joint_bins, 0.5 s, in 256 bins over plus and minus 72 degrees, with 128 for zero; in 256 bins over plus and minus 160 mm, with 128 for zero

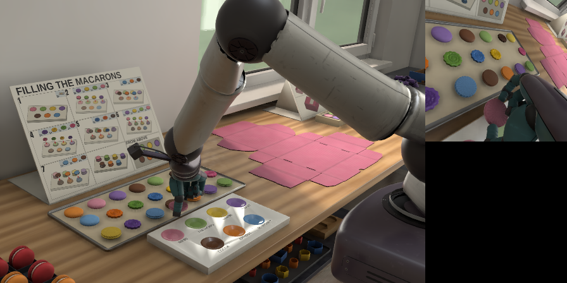R joints -43 62 -40 99 -5 18 84, 575 13 46, 0 0 -100, 57 -82 0, 24, tips 16 20 106, 16 74 108, 6 43 68, -10 41 61, -22 40 55. Torso joints 730. Camera -111 797 599, 57 -74 -34, -77 -63 7

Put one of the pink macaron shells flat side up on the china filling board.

115 131 127 134 131 124 134 58 128 128 128 128 128 128 128 128 128 128 128 128 128 128 128 128
